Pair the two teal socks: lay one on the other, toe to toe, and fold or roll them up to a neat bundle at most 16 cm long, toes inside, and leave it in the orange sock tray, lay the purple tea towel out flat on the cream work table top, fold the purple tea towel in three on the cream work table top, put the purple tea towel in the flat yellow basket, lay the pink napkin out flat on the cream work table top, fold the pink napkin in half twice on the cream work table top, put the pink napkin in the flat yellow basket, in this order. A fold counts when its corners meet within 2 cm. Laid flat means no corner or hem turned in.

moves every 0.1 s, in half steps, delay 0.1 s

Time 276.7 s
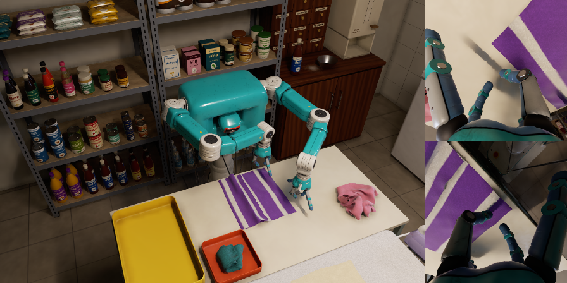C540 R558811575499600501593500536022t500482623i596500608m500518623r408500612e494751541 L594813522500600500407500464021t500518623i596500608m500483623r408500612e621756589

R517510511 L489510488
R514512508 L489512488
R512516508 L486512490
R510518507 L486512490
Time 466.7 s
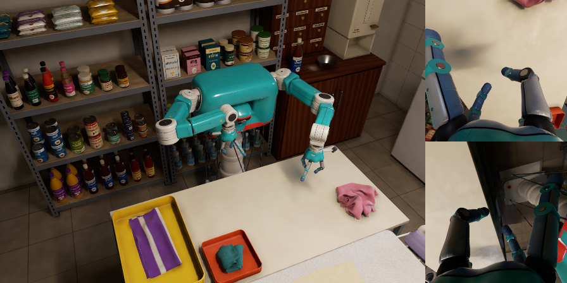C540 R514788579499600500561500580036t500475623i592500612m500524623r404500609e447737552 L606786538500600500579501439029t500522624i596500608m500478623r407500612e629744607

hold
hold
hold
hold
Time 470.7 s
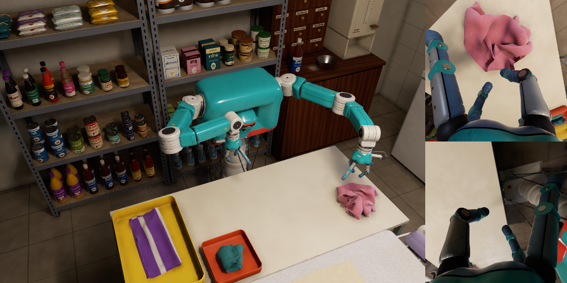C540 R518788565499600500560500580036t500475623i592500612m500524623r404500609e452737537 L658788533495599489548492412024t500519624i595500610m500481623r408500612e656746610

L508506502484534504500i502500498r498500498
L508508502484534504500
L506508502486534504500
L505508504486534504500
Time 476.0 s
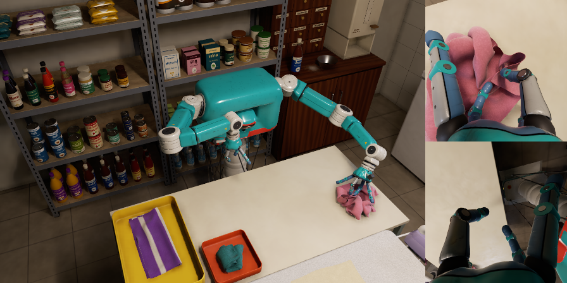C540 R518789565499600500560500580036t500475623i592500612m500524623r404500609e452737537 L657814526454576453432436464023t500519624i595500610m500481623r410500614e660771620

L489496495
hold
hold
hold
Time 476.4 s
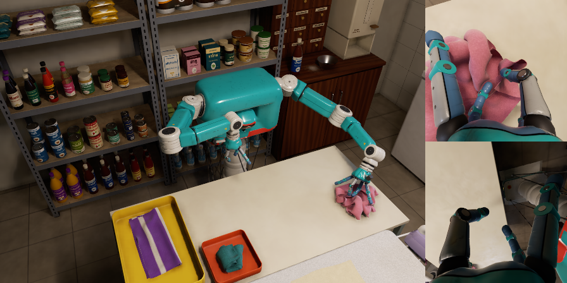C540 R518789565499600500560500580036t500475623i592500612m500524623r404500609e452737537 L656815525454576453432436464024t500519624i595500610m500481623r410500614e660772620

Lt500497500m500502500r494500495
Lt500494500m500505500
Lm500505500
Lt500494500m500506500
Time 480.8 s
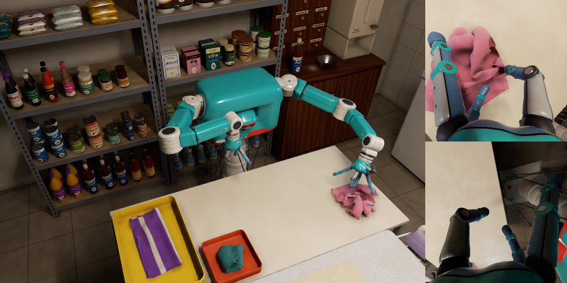C540 R518789565499600500560500580036t500475623i592500612m500524623r404500609e452737537 L655804529465584459444446437041t500528623i593500612m500473623r406500611e664764623

L493492510523470500500i502500498r497500497
L493492510523470500500
L495494511523472500500i502500498
L493494508523472500500i502500498
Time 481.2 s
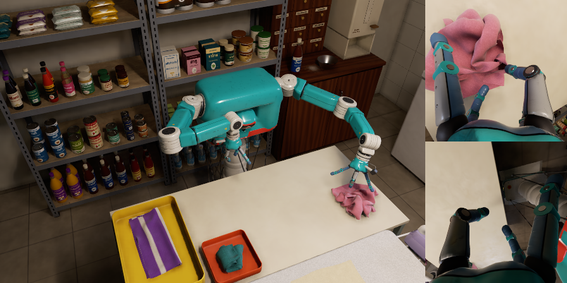C540 R518789565499600500560500580036t500475623i592500612m500524623r404500609e452737537 L654803531474591468462460417043t500529623i591500613m500471623r406500611e663759621

L491496508521472498500
L491494508520470497500i503500497
L493496510518470495500
L493498510517470490500
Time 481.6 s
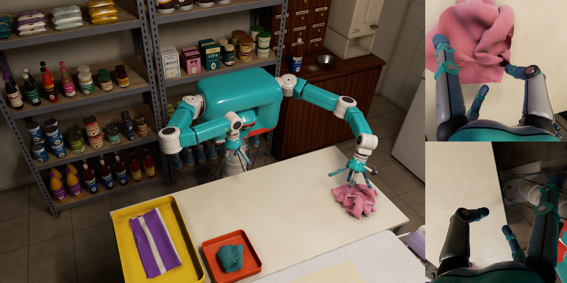C540 R518788565499600500560500580036t500475623i592500612m500524623r404500609e452737537 L653803533482596478482474405043t500529623i590500614m500471623r406500611e662756618

L491504510516468488500
L491506508514468489500
L491506508514470489500
L491510510514470487500
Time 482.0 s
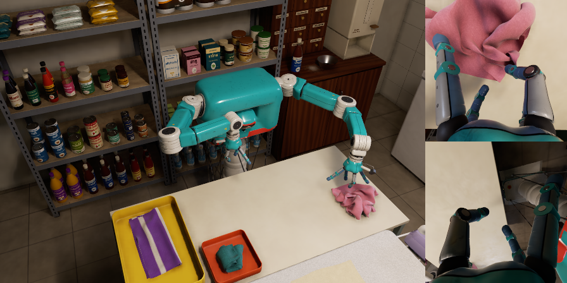C540 R518789565499600500560500580036t500475623i592500612m500524623r404500609e452737537 L652805535493599485500485401043t500529623i590500614m500471623r406500611e660755616

L491512508514468487500
L492514506514468487500
L494514507514470489500
L492514506514472489500
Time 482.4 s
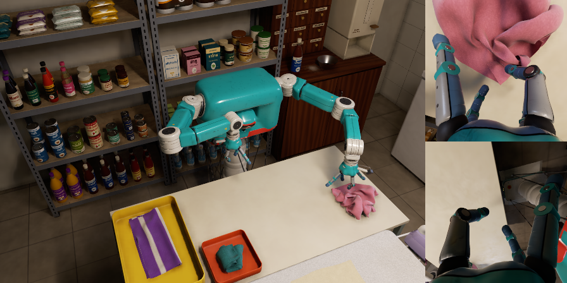C540 R518789565499600500560500580036t500475623i592500612m500524623r404500609e452737537 L650808536505600495523494403043t500529623i590500614m500471623r406500611e657754612

L494512507511474491500
L494510507509480492500
L496506505506488495500
hold
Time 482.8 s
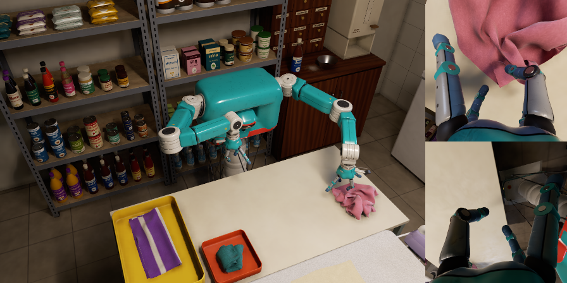C540 R518788565499600500560500580036t500475623i592500612m500524623r404500609e452737537 L649811538511599504539500408043t500529623i590500614m500471623r406500611e653755608

hold
hold
L499502502t500493500i506500494m500505500r497500498
L499508504500502500500t500490500
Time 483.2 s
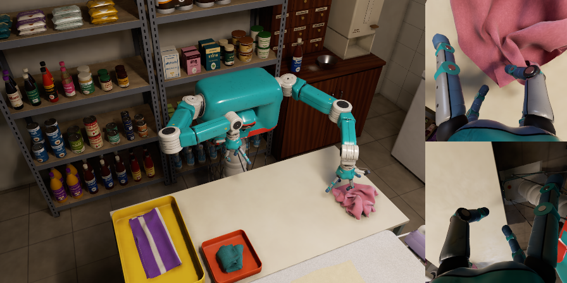C540 R518788565499600500560500580036t500475623i592500612m500524623r404500609e452737537 L649812538511599505540500408041t500527623i590500614m500472623r406500610e653755607

L498516506t500496500m500505500
L498518508499504502500t500496500m500505500
L498518508m500505500
L500518506499502502500t500498500m500503499
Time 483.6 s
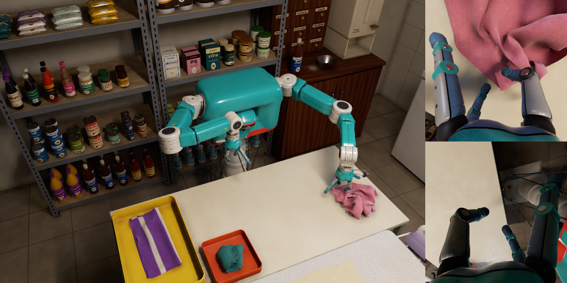C540 R518788565499600500560500580036t500475623i592500612m500524623r404500609e452737537 L649816539510599504538500407028t500520623i592500612m500478623r404500609e654758608

L499520504499502502500t500494498i503500498m500509496r502500502
L499520502t500498500i504500496m500504499r501500500
L499518502t500494498i502500498m500509497r503500502
L499514502t500502501i503500498m500497502r500500499
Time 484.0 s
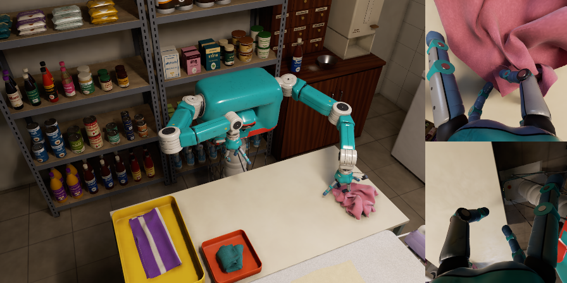C540 R518788565499600500560500580036t500475623i592500612m500524623r404500609e452737537 L649820539510599504537500407019t500516622i594500610m500484621r405500610e654759608

L499510502t500503501r497500497
L499506502r494500495
L499502502
Lr497500497
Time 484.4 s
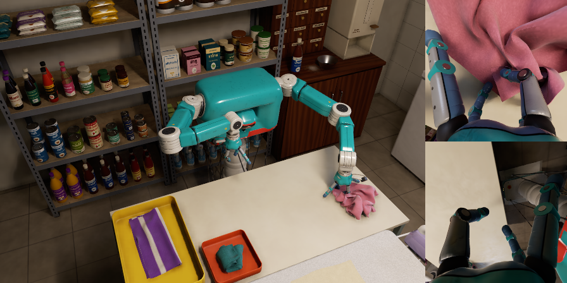C540 R518788565499600500560500580036t500475623i592500612m500524623r404500609e452737537 L649823539510599504537500407023t500518623i595500610m500482623r406500610e653761608

hold
Li502500498r499500499
Lt500496500i501500499m500504500r498500498
L499498502t500495500
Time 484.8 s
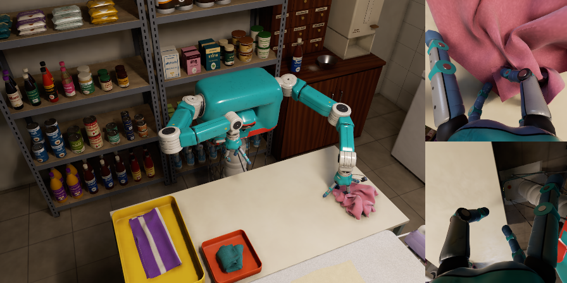C540 R518788565499600500560500580036t500475623i592500612m500524623r404500609e452737537 L649823539510599504537500407023t500519623i595500610m500481623r406500610e653761608

Lt500495500m500505500
Lt500495500i502500498m500505500r498500498
Lt500495500m500505500
Lt500495500m500505500
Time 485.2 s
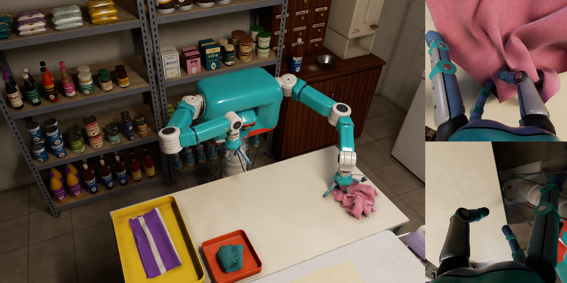C540 R518788565499600500560500580036t500475623i592500612m500524623r404500609e452737537 L649823539510599504537500407011t500512623i594500610m500487623r406500611e653761608

Lt500495500m500505500
Lt500495500m500505500
Lt500495500m500506500
Lt500495500m500506500
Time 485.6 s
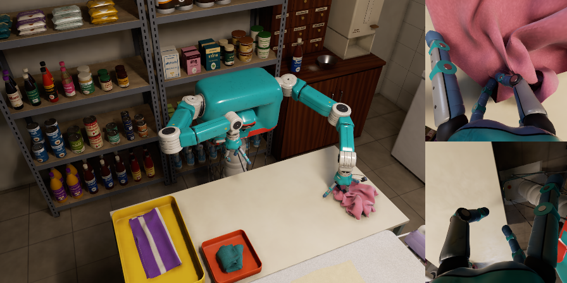C540 R518788565499600500560500580036t500475623i592500612m500524623r404500609e452737537 L649823539510599504537500407001t500506623i594500610m500492624r406500611e653761608

Lt500495500m500508502
Lt500493499m500506501
Lt500491495i501500499m500513493r498500498
Lt500487492i499500501m500522488r501500501
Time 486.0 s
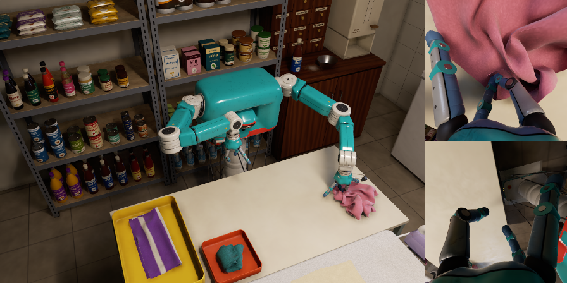C540 R518789565499600500560500580036t500475623i592500612m500524623r404500609e452737537 L649822539510599504537500407000t500503625i594500610m500495627r406500611e653761608

Lt500483489i496500503m500528483r504500503
Li494500504r505500504
L499498502i494500504r505500504
L497488503i494500504r506500504
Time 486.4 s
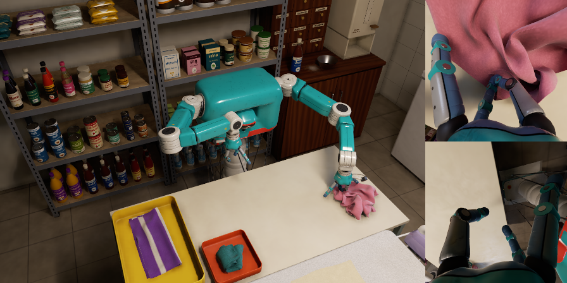C540 R518789565499600500560500580036t500475623i592500612m500524623r404500609e452737537 L649822539510599504537500407000t500502624i589500614m500496627r410500614e653761608

L495476503i494500504r504500503
L493466502i494500503
L491462504i494500503r502500501
L491464504i494500503r501500501
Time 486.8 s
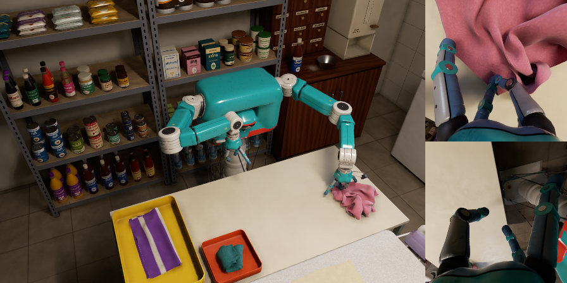C540 R518788565499600500560500580036t500475623i592500612m500524623r404500609e452737537 L648818540510599504537500407000t500501624i582500619m500496627r415500617e654759609

L493468504i495500503
L494474505i496500502r502500501
L497480503t500501500i505500497m500502497r497500497
Li512500493m500501496r493500495
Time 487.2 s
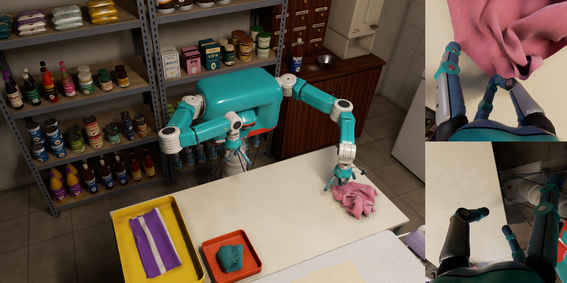C540 R518788565499600500560500580036t500475623i592500612m500524623r404500609e452737537 L646812540510599504537500407000t500502624i577500621m500496627r417500618e655756609

Lt500501499i514500491r492500494
Li512500492r493500494
Lt500496497m500509494r495500496
Lt500492495i501500499m500516490r499500500
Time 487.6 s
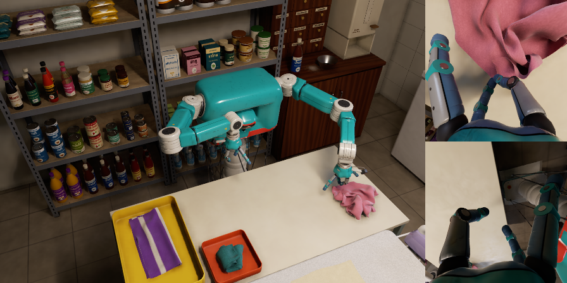C540 R518788565499600500560500580036t500475623i592500612m500524623r404500609e452737537 L646812540510599504537500407000t500502623i592500612m500494625r408500612e655755609

Lt500490494i495500504m500518488r504500503
Lt500489494m500520487
Lt500490494i494500504r505500504
Lt500491494i494500504m500519488r506500504
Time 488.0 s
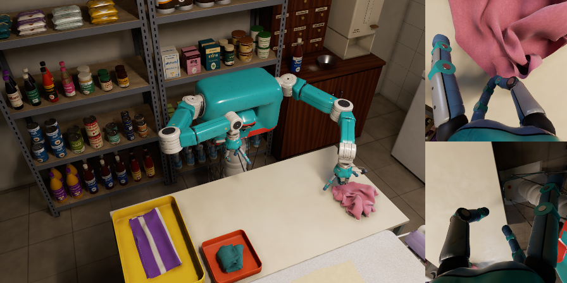C540 R518788565499600500560500580036t500475623i592500612m500524623r404500609e452737537 L646812540510599504537500407000t500501622i588500615m500494624r411500615e655755609

Lt500493496i495500503m500517490
Li496500503m500517489r502500501
Li497500502m500517490r502500501
Lt500494496i499500501m500516491r502500501
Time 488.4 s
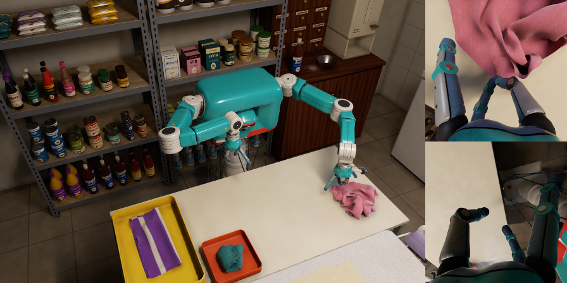C540 R518788565499600500560500580036t500475623i592500612m500524623r404500609e452737537 L646812540510599504537500407000t500501622i582500619m500494625r416500618e655755609

Li501500499m500515491
Lr501500500
Lt500493495m500517489
Lt500492495i499500500m500518489
Lt500491495i498500501m500519488r501500501
Lt500491494i498500501m500520487r502500501
Lt500492495i498500501m500518488
Lm500517489
Lt500492495m500519488
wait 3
